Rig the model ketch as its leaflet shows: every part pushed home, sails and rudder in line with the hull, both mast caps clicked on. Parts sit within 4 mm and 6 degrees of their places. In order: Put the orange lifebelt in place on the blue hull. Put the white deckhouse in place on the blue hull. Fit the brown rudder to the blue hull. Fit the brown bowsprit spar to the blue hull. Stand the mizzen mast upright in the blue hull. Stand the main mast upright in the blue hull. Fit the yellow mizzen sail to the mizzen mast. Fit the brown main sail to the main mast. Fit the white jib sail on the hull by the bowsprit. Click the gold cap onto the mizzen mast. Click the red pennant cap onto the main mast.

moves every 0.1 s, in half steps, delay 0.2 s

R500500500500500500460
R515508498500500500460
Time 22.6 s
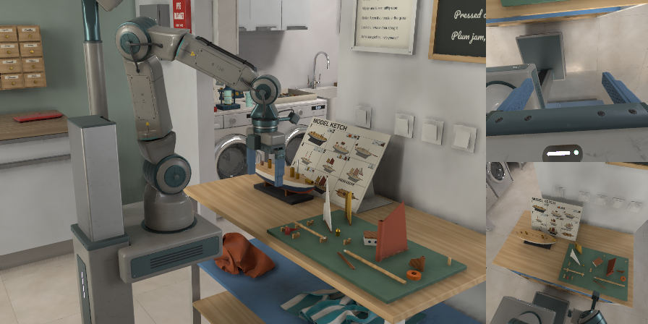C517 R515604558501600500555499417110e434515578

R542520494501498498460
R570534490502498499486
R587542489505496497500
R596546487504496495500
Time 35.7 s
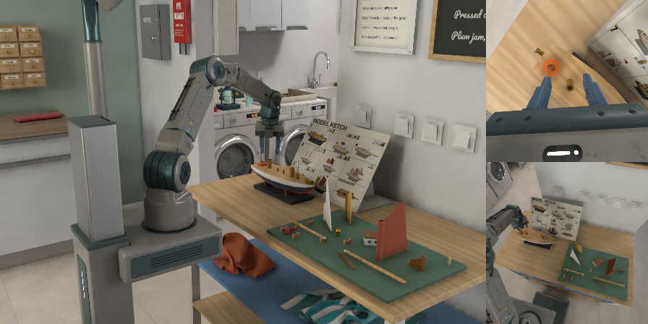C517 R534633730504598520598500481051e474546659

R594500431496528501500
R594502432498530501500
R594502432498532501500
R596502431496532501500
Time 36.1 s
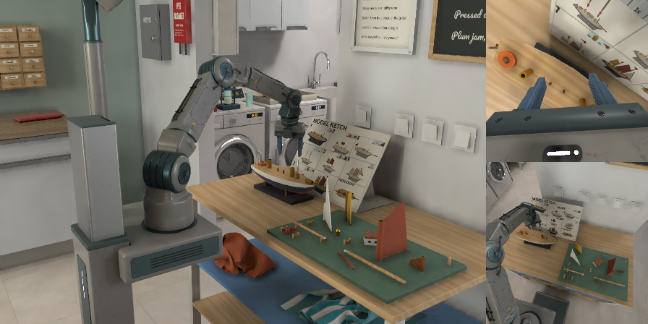C517 R551632718506598516594500466068e481547657

R593500430496532501500e548528494
R591502429497532503500e549530492
R586502424497534503500
R582502416497534503500
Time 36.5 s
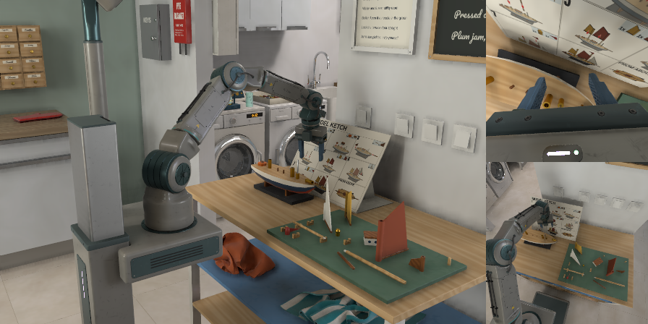C517 R572632702509599512582500443068e493553654

R572500409497534503500
R563500404498536501500
R552502399497536503500
R543502394497534503500
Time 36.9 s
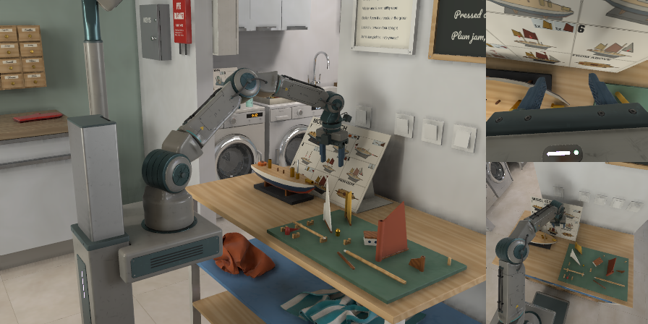C517 R586633687508599508569500427068e500556651

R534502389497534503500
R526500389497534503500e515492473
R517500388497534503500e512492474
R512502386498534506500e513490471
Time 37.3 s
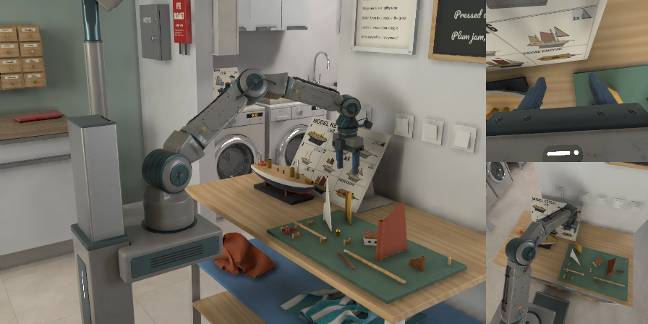C517 R595633666508600505549500413068e506555644

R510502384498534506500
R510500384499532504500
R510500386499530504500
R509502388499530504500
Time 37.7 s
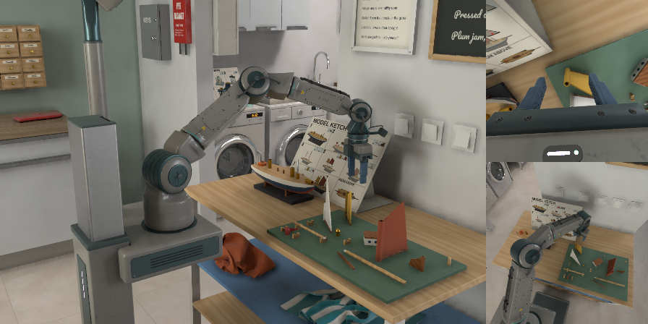C517 R598633643506600502527500404068e509553638

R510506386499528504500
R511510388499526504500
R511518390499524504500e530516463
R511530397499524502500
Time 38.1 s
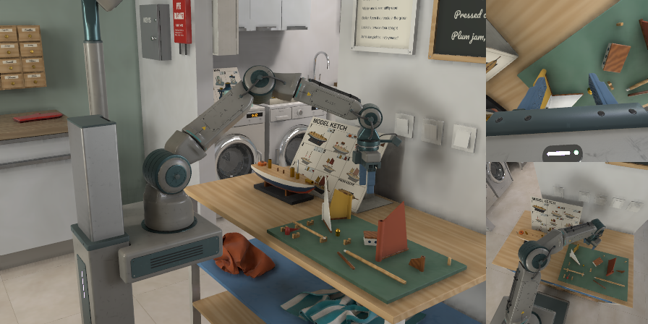C517 R600634620503600500506500400068e513552630

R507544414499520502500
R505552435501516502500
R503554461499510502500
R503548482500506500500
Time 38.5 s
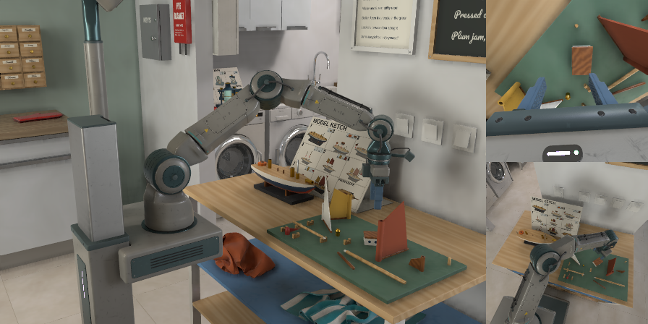C517 R601641597501600500488500401068e521557621

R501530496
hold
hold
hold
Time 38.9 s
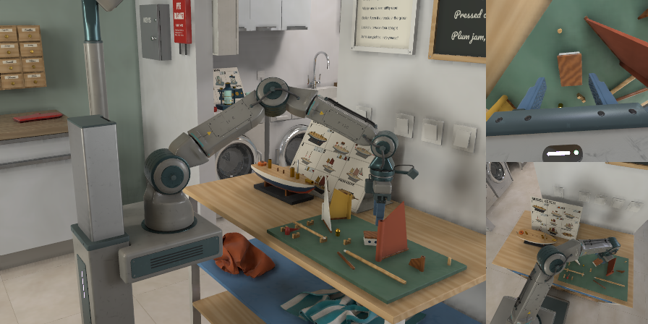C517 R602649594501600500485500401068e523560620

R497524497
R495548496
R494562494498500501500
R497554495
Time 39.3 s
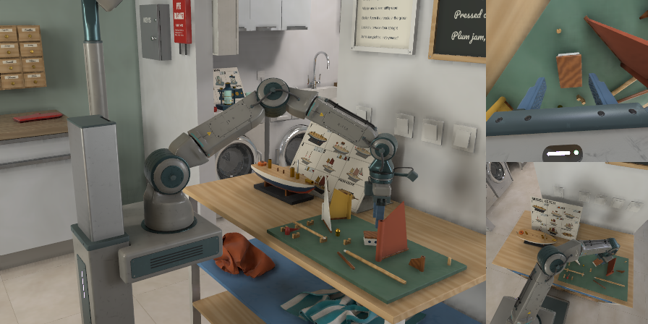C517 R601654593501600500485500401068e524561620

R495546496
R497534497e508518507
R498518499
hold
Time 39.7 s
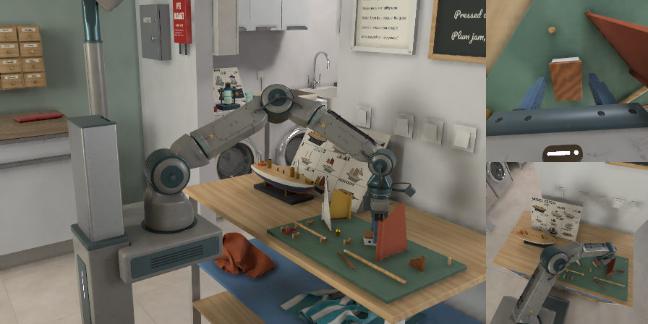C517 R601662592500600499485499401068e526565620

R500500500
hold
hold
R500498500500500500460
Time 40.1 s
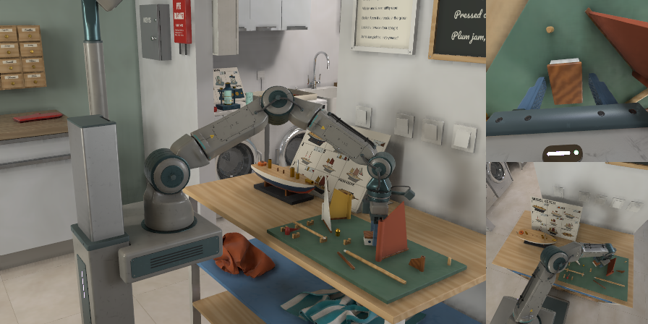C517 R600664592500600499485499401068e526566621

R500498500500500500460
R500500500500500500460
R500500500500500500490
R500500500500500500490
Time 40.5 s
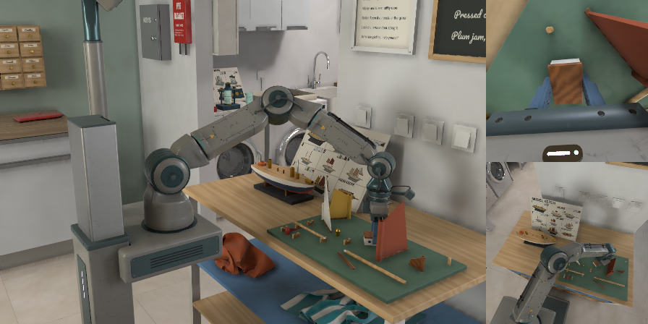C517 R600664592500600499485499401045e526566621

R500500500500500500490
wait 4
R500472500
R499440502
R498408506500502500500
R496398513500506500500
R493394529499510502500
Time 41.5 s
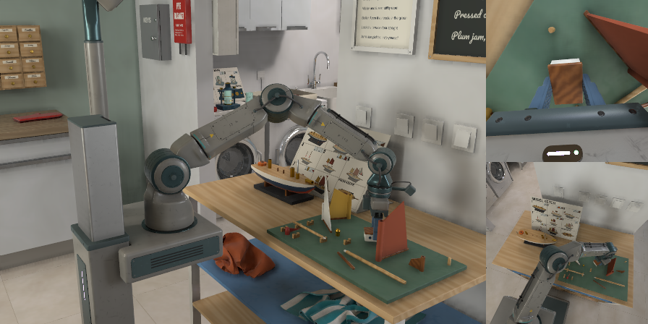C517 R600656592500600499485499401045e523561621

R488400546499512502500
R483416568499512502500e460468536
R481432584500514500500e459474544
R477450597500516500500e458482548
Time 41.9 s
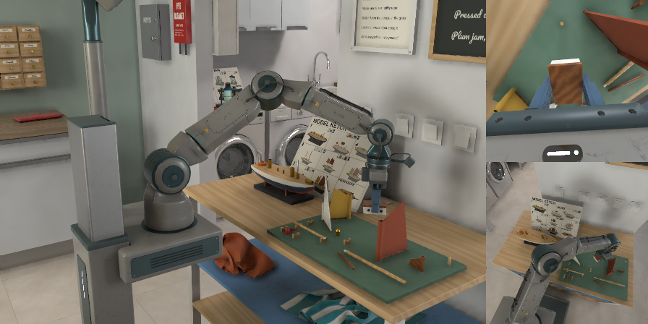C517 R599638598500600499479499402045e518554623

R475464603500516500500
R474476607499516502500
R475482609499516502500
R473488609500518500500
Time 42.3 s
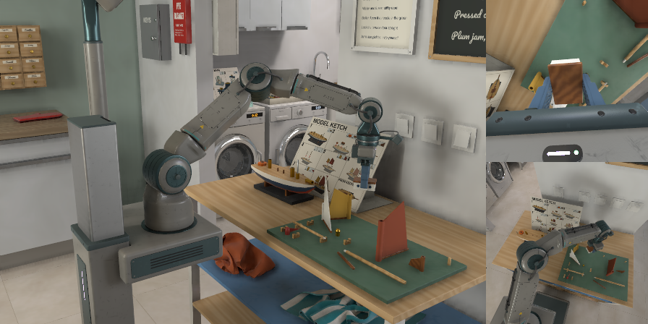C517 R595627616501600499469499405045e509550632

R469488608500518500500
R465488607500518500500e463502547
R462486605500518500500e463504547
R456488604500518500500e459502544
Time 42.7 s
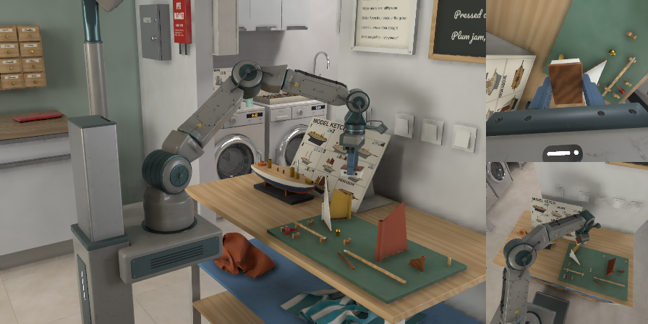C517 R589623639501600499457499410045e502549641

R451486600500518500500e457498539
R445486596500518500500e455498538
R442486595499518502500
R436488593499518502500
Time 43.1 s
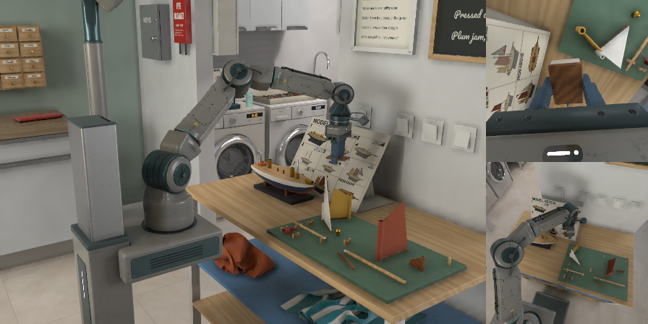C517 R580620662501600499444500417045e491549652

R433488590500518500500
R428488587500518500500
R424486584500518500500
R425490582500516500500e443500529
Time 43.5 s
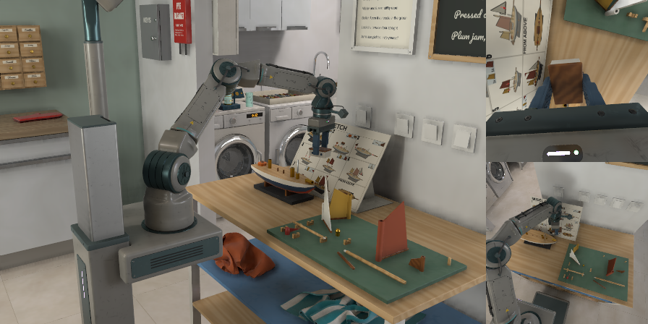C517 R569618679500600499435499424045e484548656

R425494582500516500500
R424510584500516500500
R429526581499514502500
R437550569499512502500
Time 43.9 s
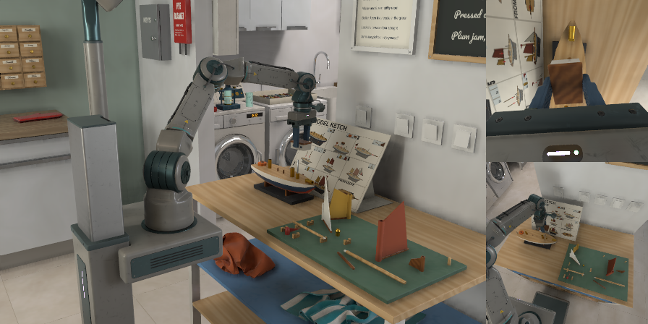C517 R551616698501600499426500433045e470549663

R450568556500512500500
R466580536500510500500e475534532
R481578521500508500500
R491568508
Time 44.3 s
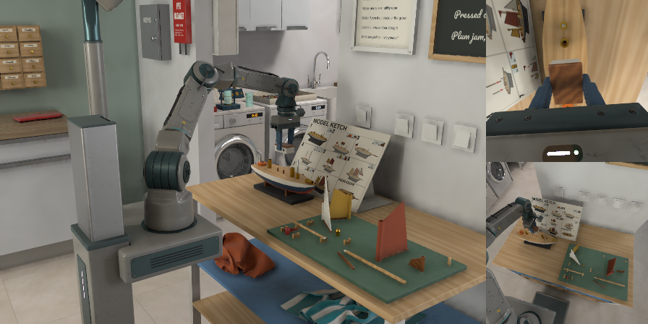C517 R541625711500600499421499439045e465552668

R498552501
R499528498
R500510500
hold
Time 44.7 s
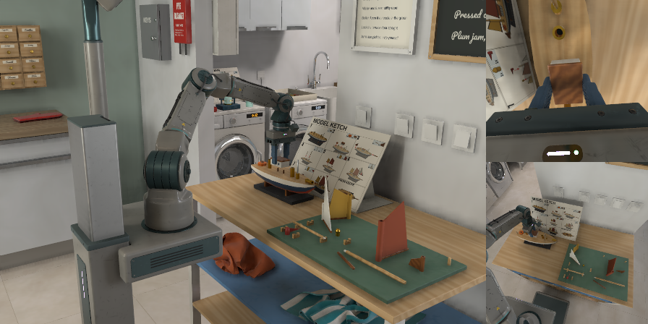C517 R538639713500600499419499442045e463558672

R500500500
R501500498500502500500
hold
hold
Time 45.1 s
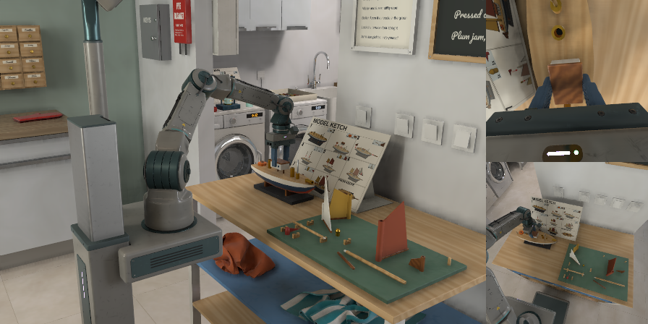C517 R538641714500600499419500442045e463558673

R502500501
R504500501502500499500
R506502502
R508500502
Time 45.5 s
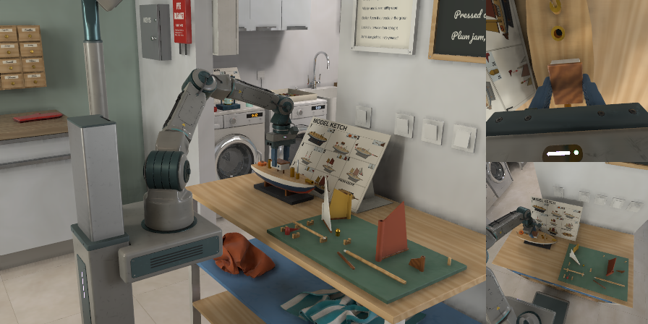C517 R538641714500600499418500443045e464558673

R506502502
R504504501
R500506500
R500508500
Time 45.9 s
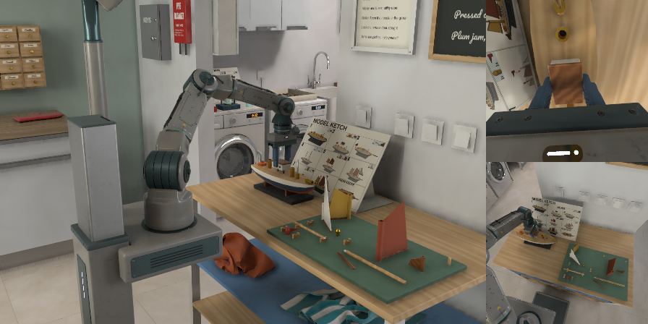C517 R539641714501600500418501443045e464559673

R500508500
R500508500
R500512500
R500516500500500500500
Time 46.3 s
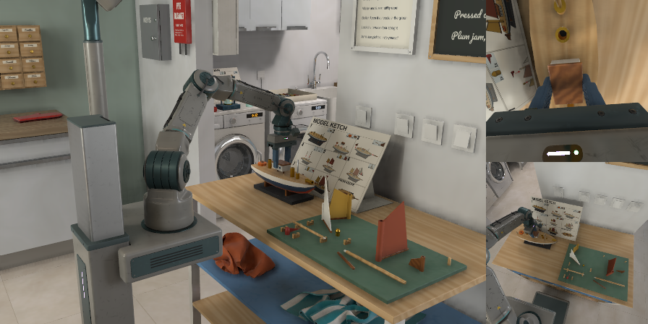C517 R539642714501600500418501443045e465559673

R500520500
R500500500
hold
hold
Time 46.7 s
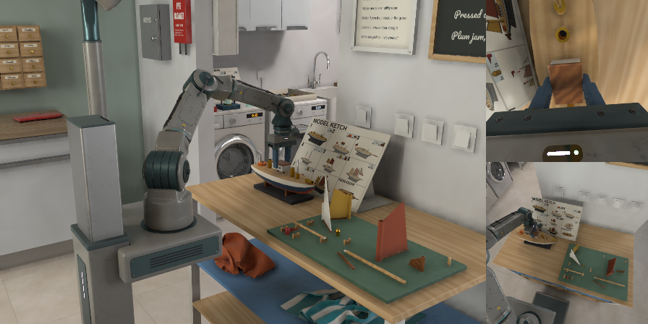C517 R539642714501600501418501443045e465559673

hold
hold
hold
R500502500
R500504500
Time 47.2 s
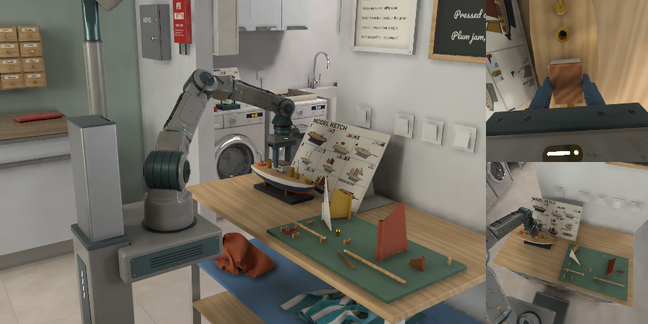C517 R539642714501600500418501443045e465559673

R500506500
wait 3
R498508499
R499508502
R502506501
hold
R501508498
hold
R499506498
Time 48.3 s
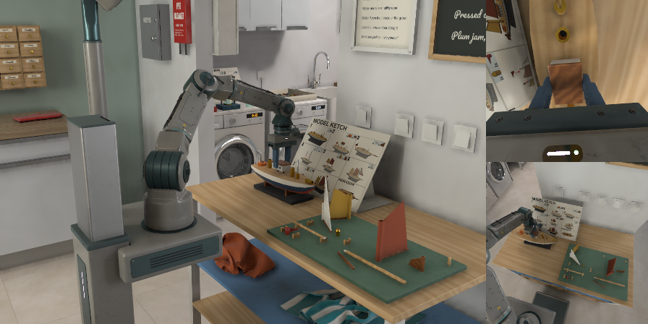C517 R539642714501600500418501443045e465559673

hold
R498506499
R496508499
R496508501
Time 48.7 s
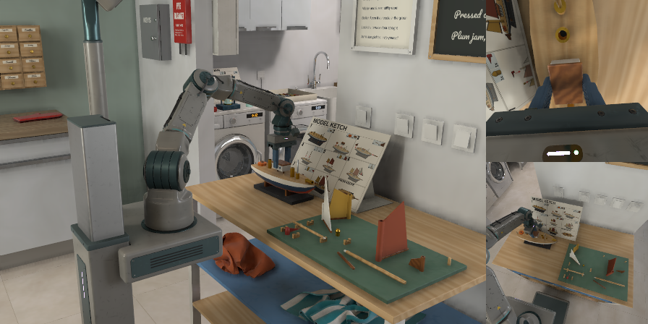C517 R539642714501600501418502443045e464559673

R498508501
R499506504
hold
R499508504
R501508502
R503508503
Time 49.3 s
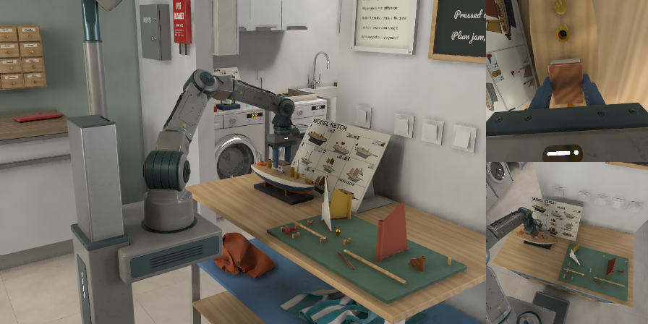C517 R539642714501600500418501443045e465559673

hold
R504506501
R504506499
R503506497
R504506495
R504508495
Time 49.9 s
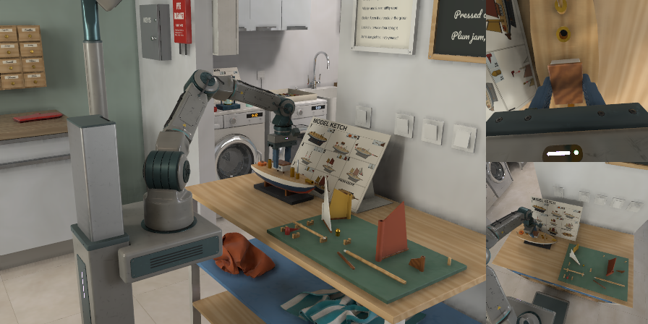C517 R540642714501600500418501442045e465559673

R502508492
R500506492
R498506493
R497508497
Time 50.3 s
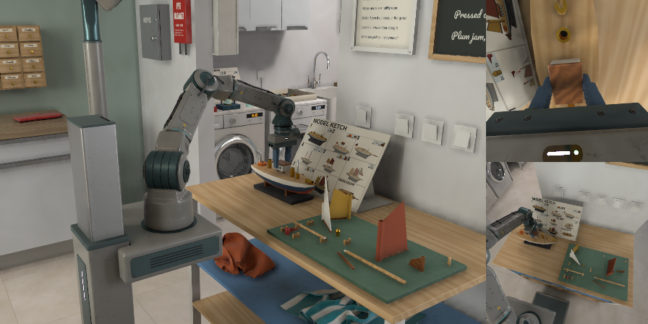C517 R540642714501600501418501442045e465558672

R494508498
R493508502
R493508504
R493508504
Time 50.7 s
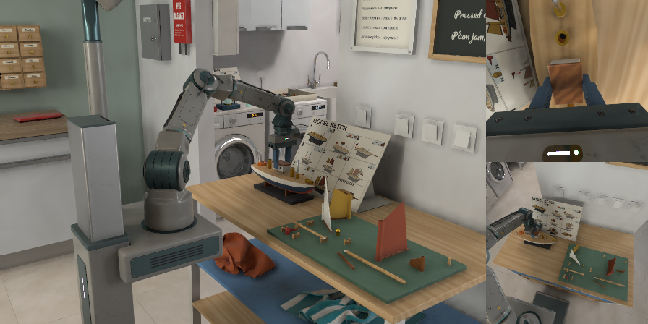C517 R540642713501600501418502443045e464558672

R492508506
R493508510
R495508511
hold
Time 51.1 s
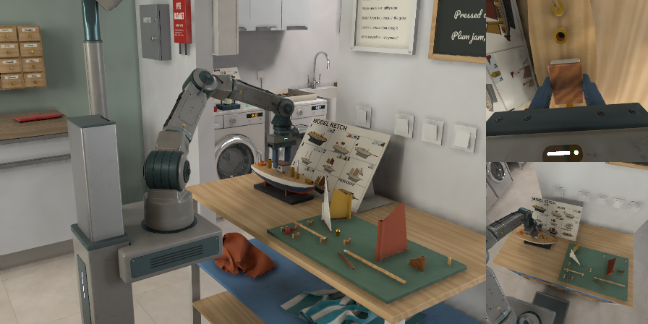C517 R539642713501600501418501443045e464558672

R503508503
R506508502
R508506502
R508508502
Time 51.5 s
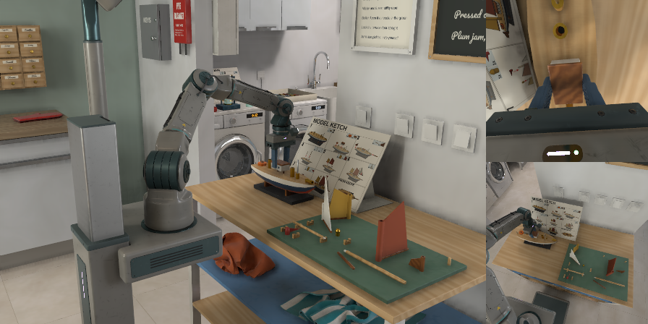C517 R538642715501600500418501443045e464559673

R508508502
R509506499
hold
R507506496
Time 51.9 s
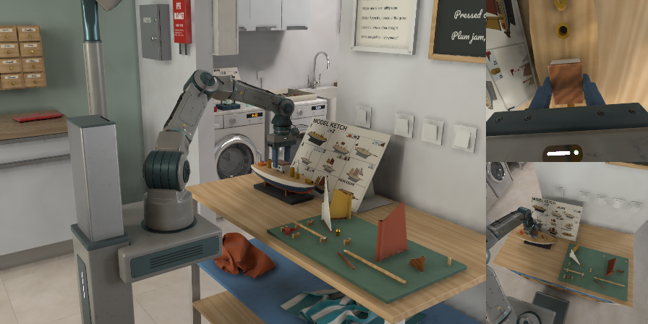C517 R539642715501600500418501442045e465560673

R506506494
hold
R506508494
R504506493
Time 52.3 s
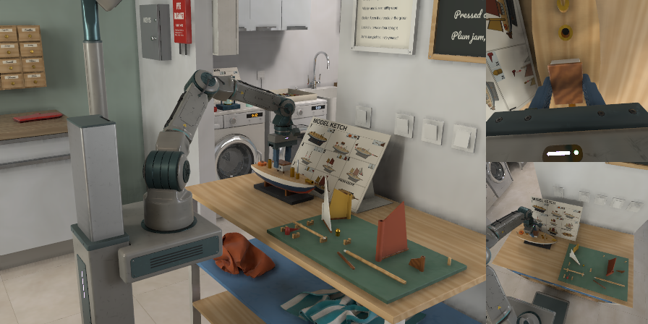C517 R540642715501600500418501442045e466559673

R502506492
R502508492
R500506494
R497506495
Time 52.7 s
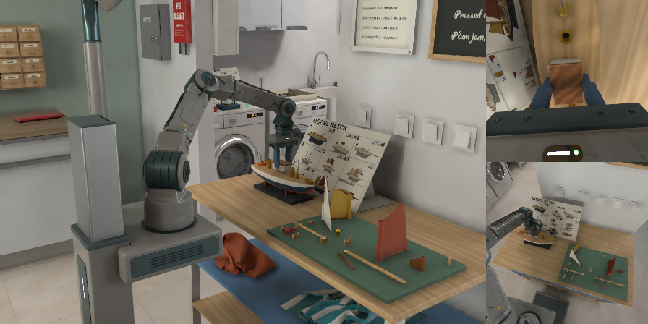C517 R541642714501600501418501442045e466559672

hold
R497508497
R495508496
R493508496
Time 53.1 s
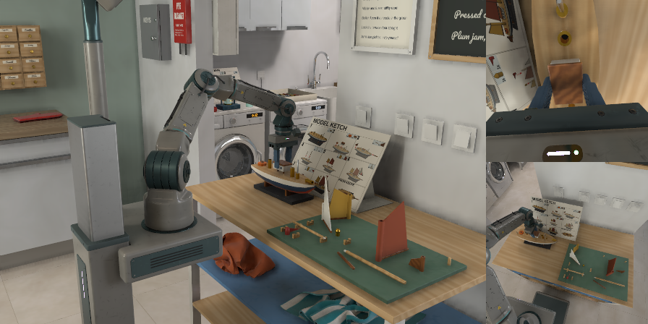C517 R540642713501600501418501443045e465558672

R492508498
R492508500
R493508502
R493508504
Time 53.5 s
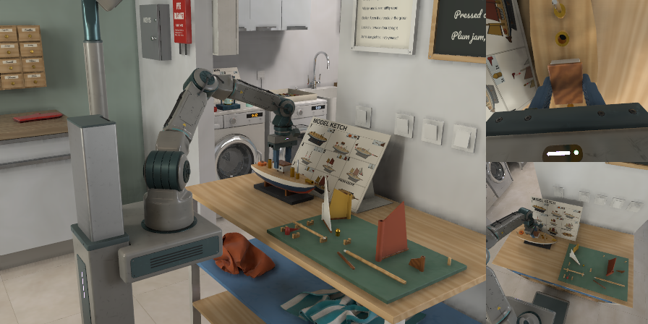C517 R540642713502600501418502443045e465558672

R493506504
R493508504
R494508506
R496508505
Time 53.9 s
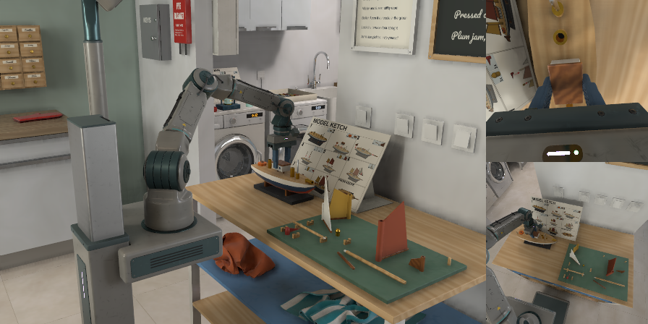C517 R539642713501600501418501443045e464558672

R498506506
R501508504
R500508506
R501508504
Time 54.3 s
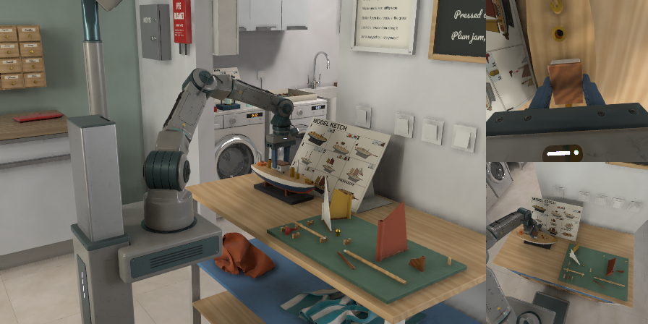C517 R538642714501600500418501443045e464558672

R503506505
R503508503
R505508504
hold
